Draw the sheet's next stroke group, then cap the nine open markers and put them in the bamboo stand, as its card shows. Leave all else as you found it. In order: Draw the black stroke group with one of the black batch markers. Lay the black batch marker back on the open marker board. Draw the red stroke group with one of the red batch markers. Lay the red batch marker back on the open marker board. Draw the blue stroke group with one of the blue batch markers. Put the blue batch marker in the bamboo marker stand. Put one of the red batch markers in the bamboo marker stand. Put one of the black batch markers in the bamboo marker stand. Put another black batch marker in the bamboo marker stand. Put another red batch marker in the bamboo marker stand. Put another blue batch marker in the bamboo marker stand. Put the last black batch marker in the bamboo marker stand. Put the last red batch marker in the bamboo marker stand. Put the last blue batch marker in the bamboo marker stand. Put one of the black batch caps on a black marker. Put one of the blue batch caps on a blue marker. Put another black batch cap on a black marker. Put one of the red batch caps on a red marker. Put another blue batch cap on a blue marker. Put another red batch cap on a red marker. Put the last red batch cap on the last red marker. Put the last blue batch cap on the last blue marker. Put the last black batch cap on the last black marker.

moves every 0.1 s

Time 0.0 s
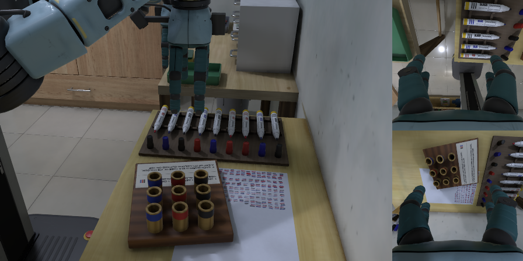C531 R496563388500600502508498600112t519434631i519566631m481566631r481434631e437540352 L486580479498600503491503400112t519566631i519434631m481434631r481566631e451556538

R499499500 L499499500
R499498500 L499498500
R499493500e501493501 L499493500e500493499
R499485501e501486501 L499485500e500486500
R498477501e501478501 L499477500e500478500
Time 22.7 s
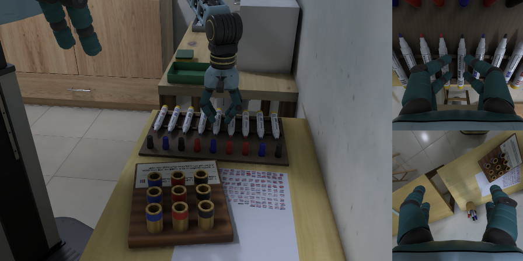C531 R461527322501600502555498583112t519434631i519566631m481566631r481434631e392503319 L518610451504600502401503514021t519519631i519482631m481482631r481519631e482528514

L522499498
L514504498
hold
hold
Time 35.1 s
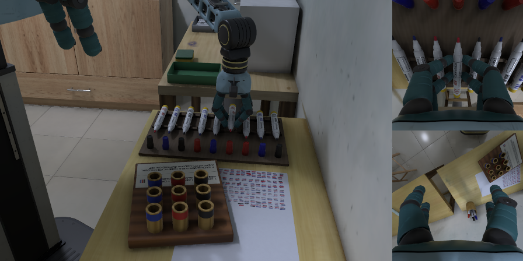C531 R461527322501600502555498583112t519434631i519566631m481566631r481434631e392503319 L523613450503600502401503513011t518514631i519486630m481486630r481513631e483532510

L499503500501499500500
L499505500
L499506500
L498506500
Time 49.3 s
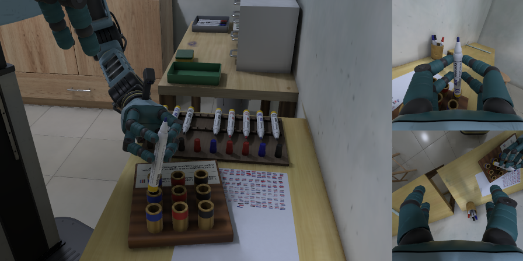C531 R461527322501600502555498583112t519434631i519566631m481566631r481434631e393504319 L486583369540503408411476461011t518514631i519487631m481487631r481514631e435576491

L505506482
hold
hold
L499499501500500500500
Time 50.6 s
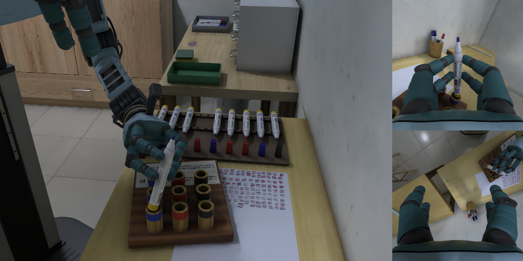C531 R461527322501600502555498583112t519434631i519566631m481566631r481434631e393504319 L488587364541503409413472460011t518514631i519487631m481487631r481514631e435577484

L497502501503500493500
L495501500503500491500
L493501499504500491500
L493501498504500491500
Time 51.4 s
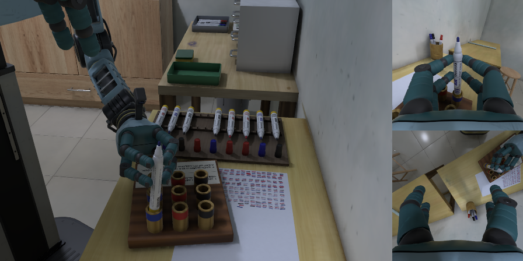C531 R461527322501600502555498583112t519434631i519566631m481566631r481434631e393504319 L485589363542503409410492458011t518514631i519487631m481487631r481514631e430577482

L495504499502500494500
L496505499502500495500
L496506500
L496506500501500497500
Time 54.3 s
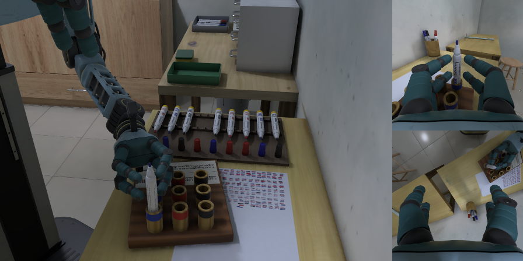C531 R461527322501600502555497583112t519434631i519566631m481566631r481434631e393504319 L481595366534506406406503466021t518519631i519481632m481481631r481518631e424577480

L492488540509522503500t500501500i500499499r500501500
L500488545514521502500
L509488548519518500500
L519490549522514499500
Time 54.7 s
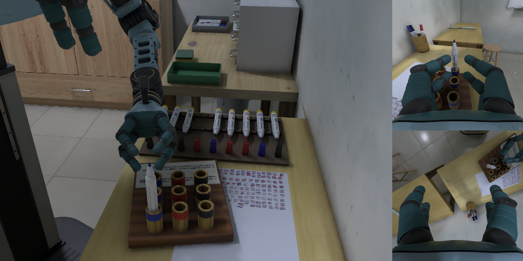C531 R461527322501600502555498583112t519434631i519566631m481566631r481434631e393504319 L480591379511521403401505490022t518520631i519481631m481481631r481519631e459564504

L527494548523509498500
L530495545523506498500
L529494542523505498500
L530494541523504498500
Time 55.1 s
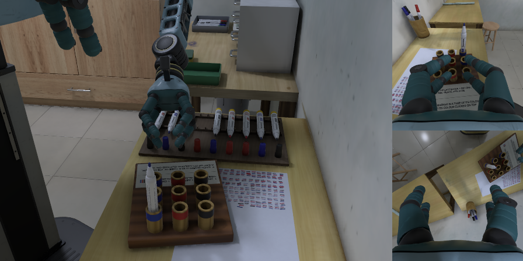C531 R461527322501600502555498583112t519434631i519566631m481566631r481434631e393504319 L488590394504545411400508499023t518520631i519481631m481481631r481519631e484531509

L530494541523504498500
L529496538522504498500
L525498534520503498500
L520499531518503498500e501463497
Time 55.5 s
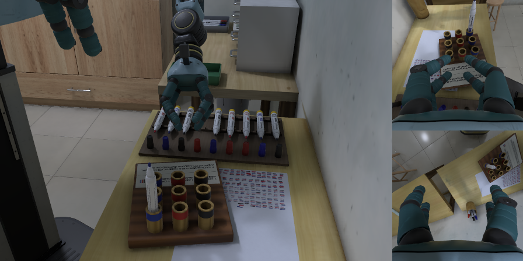C531 R461527322501600502555498583112t519434631i519566631m481566631r481434631e393504319 L497589406502564423401510505023t518520631i519481631m481481631r481519631e489507508

L518501530518502498500e496483507
L522503536522502498500e492496517
L531506546528501497500e491501519
L535508552532501497500e494505512
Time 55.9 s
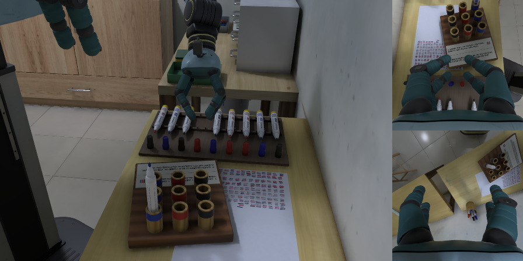C531 R461527322501600502555498583112t519434631i519566631m481566631r481434631e392503319 L505591419501581441401509511023t518520631i519481631m481481631r481519631e487504512

L537511555534501497500e498508505
L537514555535501498500e502510498
L536515554535500499500e506509490
L533520550533499499500e510510484
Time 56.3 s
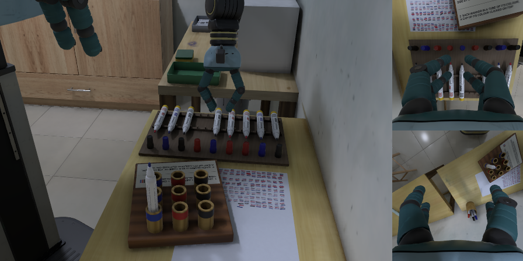C531 R461527322501600502555498583112t519434631i519566631m481566631r481434631e393504319 L517596438502597476401506514023t518520631i519481631m481481631r481519631e487507513

Re502500501 L528527545529498499500e510514480
L520532535522499499500e509515480
L511532522515499499500
L504524511
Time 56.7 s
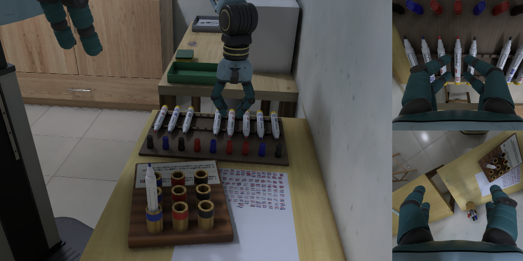C531 R461527322501600502555498583112t519434631i519566631m481566631r481434631e392503319 L524606450502600500401502514023t518520631i519481631m481481631r481519631e489511508

L500514504
hold
hold
hold
L499507499
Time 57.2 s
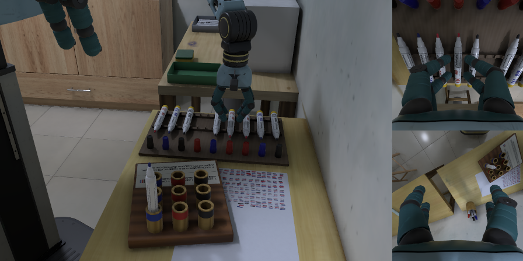C531 R461527322501600502555498583112t519434631i519566631m481566631r481434631e392503319 L524609450503600501401503514023t518520631i519481631m481481631r481519631e490513506

L499514499
L499519499500501500500
L499519500
L499513501
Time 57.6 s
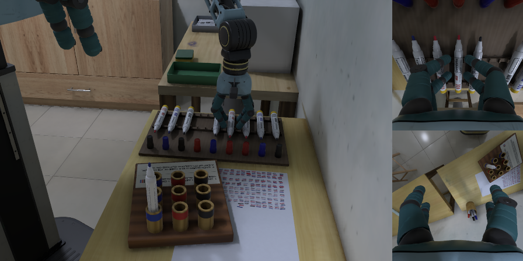C531 R461527322501600502555498583112t519434631i519566631m481566631r481434631e392503319 L524614450503600501401502514023t518520631i519481631m481481631r481519631e491515504

L498506501500500499500
hold
L498500500
hold
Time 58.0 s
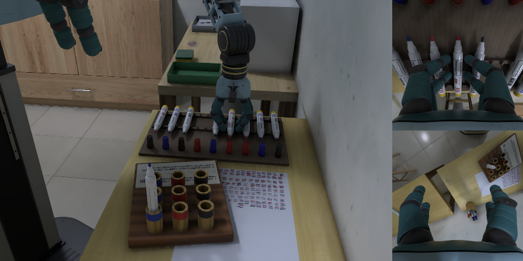C531 R461527322501600502555498583112t519434631i519566631m481566631r481434631e392503319 L523616450504600501401503514023t518520631i519481631m481481631r481519631e491516503

hold
hold
L499500500t500495500i500504500m500506500r500495500
hold
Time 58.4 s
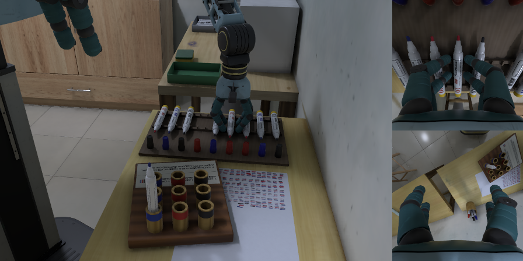C531 R461527322501600502555498583112t519434631i519566631m481566631r481434631e392503319 L523616450503600501401503514021t518519631i519481631m481481631r481519631e491516503

L499500500t500495500i500504500r500495500
L499500500t500494500i500504500m500506500r500495500
Lt500499500i500504500m500501500r500500499
L499498500t500497499i500504499m500506498r500495499
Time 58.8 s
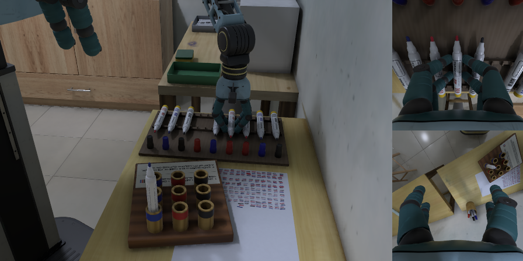C531 R461527322501600502555498583112t519434631i519566631m481566631r481434631e392503319 L523617450504600501401503514014t518514632i519484631m481485632r481516631e491516503

L500490500t500493497i500510496m500512495r500489496
L500479499t500489495i500515493m500517492r500483493
L499465495497499501500t500489495i500515493m500517492
L496455489493499502500r500484493e496484514
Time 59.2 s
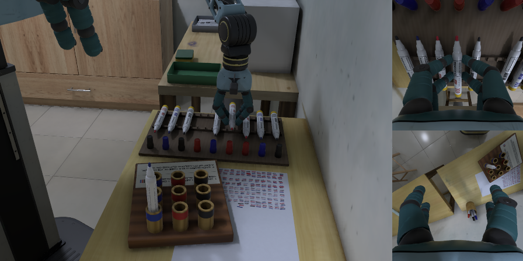C531 R461527322501600502555498583112t519434631i519566631m481566631r481434631e392503319 L524609449503600500401503514011t518513631i519486630m481487631r481514631e490514505

L491455477485497504500
L487459466478496506500
L485467459473495508500
L485473456470495509500
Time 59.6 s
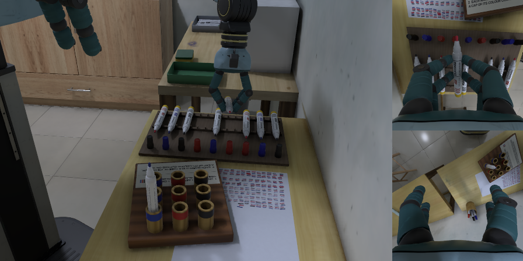C531 R461527322501600502555498583112t519434631i519566631m481566631r481434631e392503319 L520596437497597476400500509011t518513631i519486630m481487631r481514631e488511511

L485477455469494509500
L484479454468494508500
L485480453468494508500
L486482452468494508500
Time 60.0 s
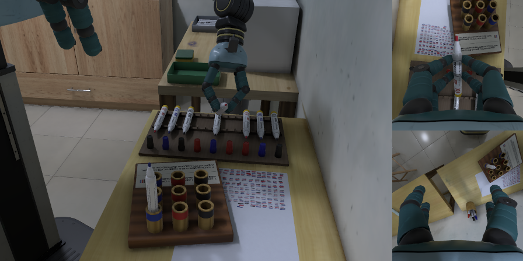C531 R461527322501600502555498583112t519434631i519566631m481566631r481434631e392503319 L515589421491582443400492504011t518513631i519486630m481487631r481514631e486513514

L485484450468494508500
L484487450468494508500
L483489450469494508500
L483491450469494508500
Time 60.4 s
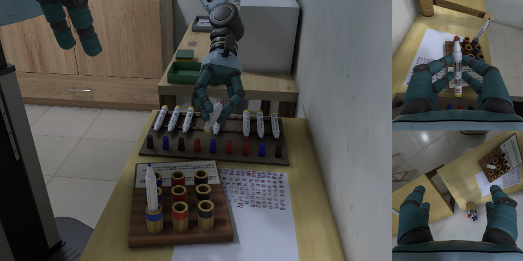C531 R461527322501600502555498583112t519434631i519566631m481566631r481434631e392503319 L510584403489556418401484502011t518513631i519486630m481487631r481514631e486521512

L482493448469494508500e487561484
L481496446468493508500e477576478
L482499444469493508500e466585468
L484502442470492508500e458585456
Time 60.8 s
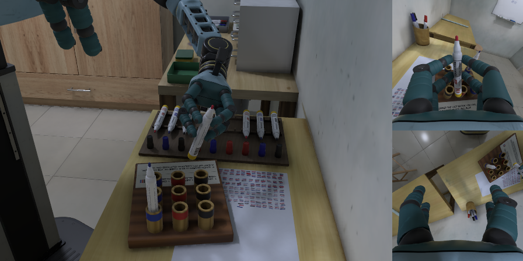C531 R461527322501600502555498583112t519434631i519566631m481566631r481434631e392503319 L504582384490523403403476504011t518513631i519486630m481487631r481514631e481542505

L487506443476493507500e457572446
L489509446483494505500e462555443
L491509455490496503500e471535450
L492509466e480522461
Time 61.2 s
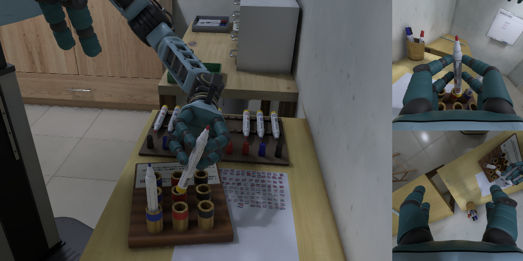C531 R461527322501600502555498583112t519434631i519566631m481566631r481434631e392503319 L501584366494503400404471505011t518513631i519486630m481487631r481514631e469562488

L494506480e488511476
hold
hold
hold
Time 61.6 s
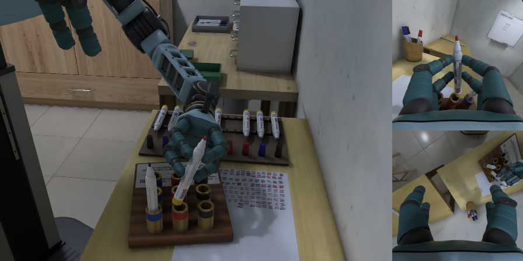C531 R461527322501600502555498583112t519434631i519566631m481566631r481434631e392503319 L500585362495503400404471504011t518513631i519486630m481487631r481514631e466565482

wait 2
L499500501500500499500
L499502501500500498500
L500505501500500497500
L500506501501500497500
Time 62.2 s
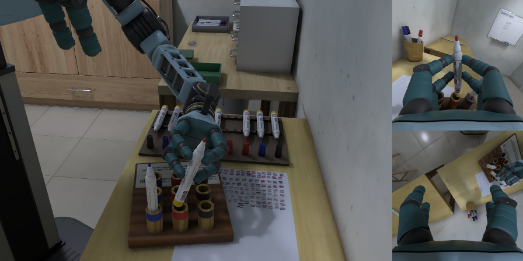C531 R461527322501600502555498583112t519434631i519566631m481566631r481434631e392503319 L500586362495503400404473504011t518513631i519486630m481487631r481514631e466565482

L501506500
L501505500500500498500
L500504501500500496500
L497503501499500493500
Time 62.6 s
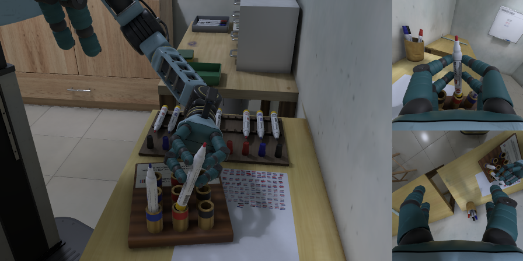C531 R461527322501600502555498583112t519434631i519566631m481566631r481434631e392503319 L500588362495504400403477504011t518513631i519485630m481487631r481514631e465566480

L495501501499500491500
L493500501499500489500
L493500501499500489500
L493501501499500490500t500491497i500515494
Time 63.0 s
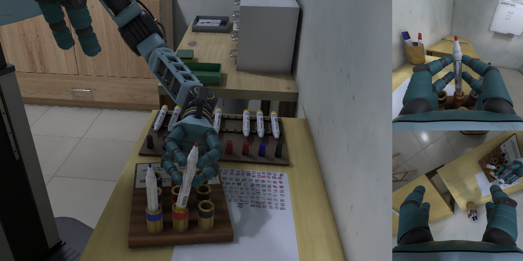C531 R461527322501600502555498583112t519434631i519566631m481566631r481434631e392503319 L498588362496503400401488504011t518513631i519485630m481487631r481515631e464567481

L493502501499500491500
L493503501499500491500
L493503501499500491500
L494504501499500493500
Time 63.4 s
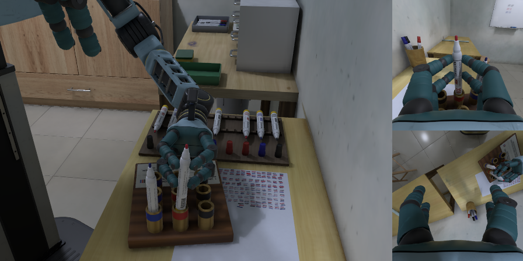C531 R461527322501600502555498583112t519434631i519566631m481566631r481434631e392503319 L496589363496503400400498504011t518513631i519485630m481487631r481515631e462568481

L495505501500500494500
L495506502500500496500
L496506501500500496500t500491496m500515494r500482492
L496507501499500497500
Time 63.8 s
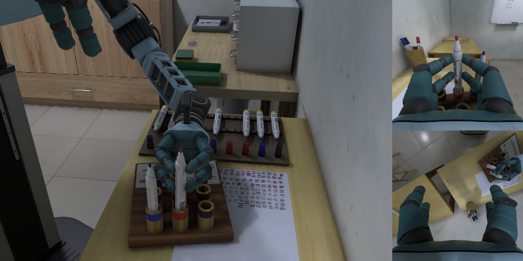C531 R461527322501600502555498583112t519434631i519566631m481566631r481434631e392503319 L495592363496503400400504504011t518513631i519486630m481487631r481514631e460569481

L496507501499500497500
L497507501
L498506501500500499500
L499506501
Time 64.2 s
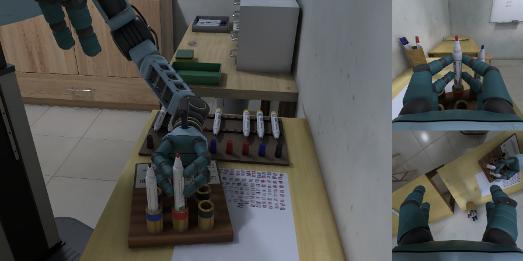C531 R461527322501600502555498583112t519434631i519566631m481566631r481434631e392503319 L494594363496502400400506504011t518513631i519486630m481487631r481514631e458570480

L499507501
L499507500
L499507500
L499506501
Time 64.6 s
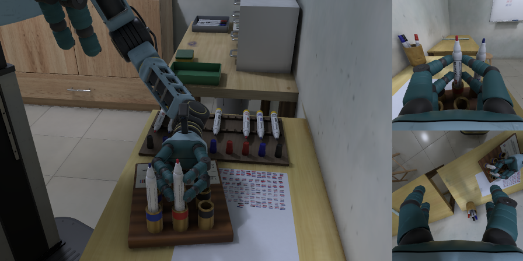C531 R461527322501600502555498583112t519434631i519566631m481566631r481434631e392503319 L494597363496502400400506504011t518513631i519486630m481487631r481514631e458570478

L499505501
hold
hold
L499500500
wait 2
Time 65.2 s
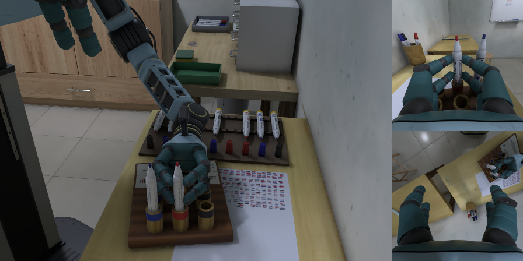C531 R461527322501600502555498583112t519434631i519566631m481566631r481434631e392503319 L494598363496503400400506504011t518513631i519486630m481487631r481514631e457570478

L500499501t500492497i500514494m500514494r500485493
Lt500496499i500506498m500507498r500493498
Lt500501500i500499500m500499500r500501500
L500498502t500503500i500497500m500497500r500503500
L500495510t500504500i500496500m500496500r500504500
L501491521501500500500
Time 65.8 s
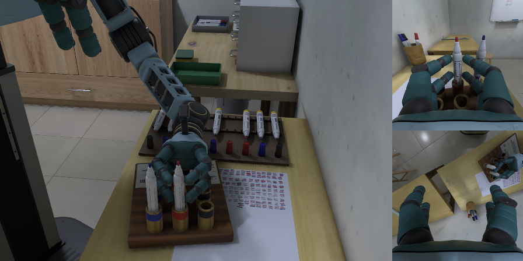C531 R461527322501600502555498583112t519434631i519566631m481566631r481434631e392503319 L494597364496503400400506504018t518517631i519482631m481483631r481517631e457570479

L504489536506500499500t500503500i500499500m500497500e512490542
L506487547512501499500i500499500e522479556
L509489553520501498500t500502500m500498500r500501500e536462563
L512490554526501498500e547445559
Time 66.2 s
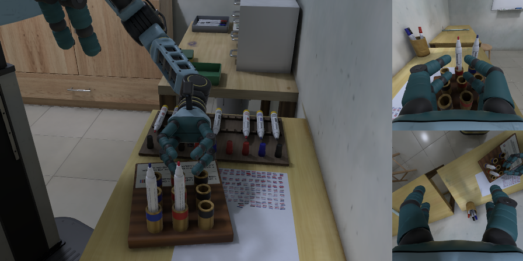C531 R461527322501600502555498583112t519434631i519566631m481566631r481434631e392503319 L496594379496519402400506505022t518519631i519481631m481481631r481519631e463564496

L513492553529501498500e551430551
L513495554531501498500
L512498554532500498500
L512499554533500497500
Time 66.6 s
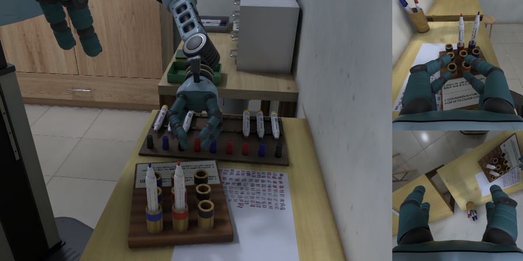C531 R461527322501600502555498583112t519434631i519566631m481566631r481434631e392503319 L500593397496552414401506508023t518520631i519481631m481480631r481519631e479540511

L514499554533500497500
L515499554533500497500
L515500555534500497500
L515502555534500497500
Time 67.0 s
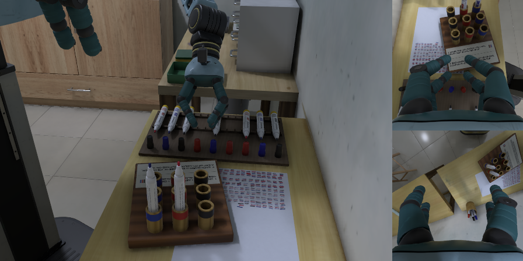C531 R461527322501600502555498583112t519434631i519566631m481566631r481434631e392503319 L505594416499579439401506510023t518520631i519481631m481480631r481519631e481526517

L515504556534500497500
L515506557534500497500
L515509560534500497500
L515513560533500497500
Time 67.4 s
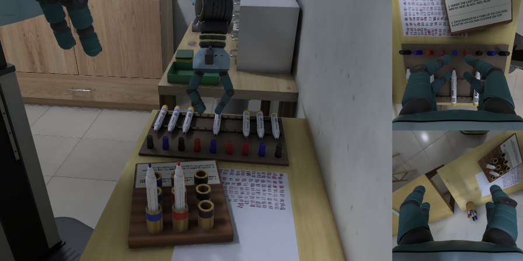C531 R461527322501600502555498583112t519434631i519566631m481566631r481434631e392503319 L510597436501596473401505512023t518520631i519481631m481480631r481519631e481522519

L515521554530500498500
L513528543525500498500
L509531528518501499500
L505528516511501499500
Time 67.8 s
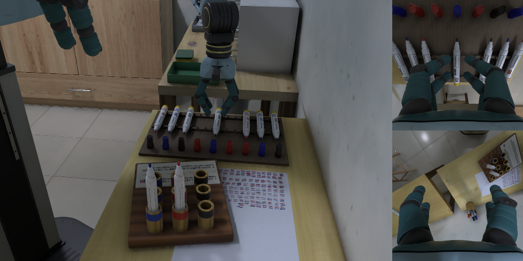C531 R461527322501600502555498583112t519434631i519566631m481566631r481434631e392503319 L514606450502600499401503514023t518520631i519481631m481480631r481519631e482523517

L501519507
L499509503502500499500
hold
L499500500
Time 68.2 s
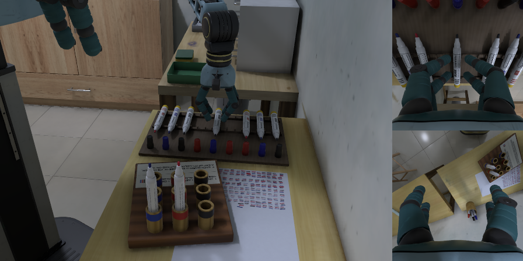C531 R461527322501600502555498583112t519434631i519566631m481566631r481434631e392503319 L514609452503600502401503514023t518520631i519481631m481480631r481519631e483525516

hold
hold
L499507500
L499514500e502503495
L500519500e503505492
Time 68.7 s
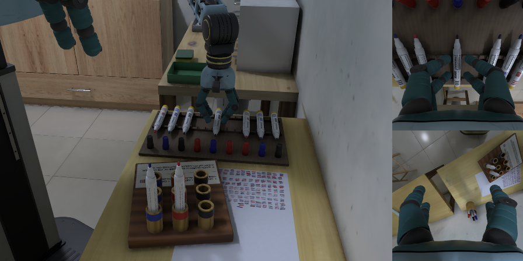C531 R461527322501600502555498583112t519434631i519566631m481566631r481434631e392503319 L514611451503600502401503514023t518520631i519481631m481480631r481519631e483526515

L501518499
L500512499
hold
hold
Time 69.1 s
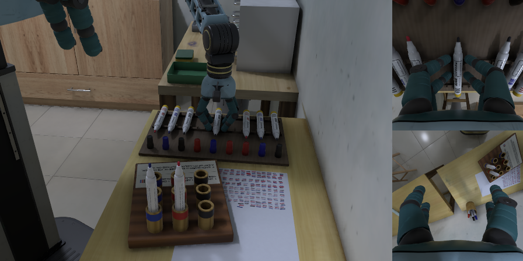C531 R461527322501600502555498583112t519434631i519566631m481566631r481434631e392503319 L514616451503600502401503514023t518520631i519481631m481480631r481519631e484527513

hold
Lt500495500i500504500m500506500r500495500
L500500500
Lt500495500i500504500m500506500r500495500
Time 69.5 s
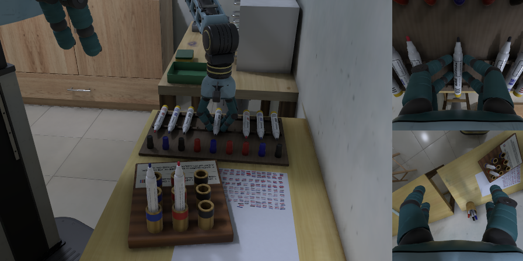C531 R461527322501600502555498583112t519434631i519566631m481566631r481434631e392503319 L514616451503600502401503514016t518516631i519484631m481485631r481516631e484527513

Li500504500m500506499
Lt500501500i500504501m500503500r500500499
L499498500t500501500i500504501m500501500
L499489500t500496499i500503499m500505498r500494498
